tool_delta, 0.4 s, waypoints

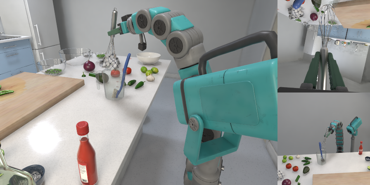R -107 86 788, -64 27 72, -72 11 -68, 19. Camera 1332, 1 42 91, 100 -2 0

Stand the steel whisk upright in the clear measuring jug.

R499497502501501504481
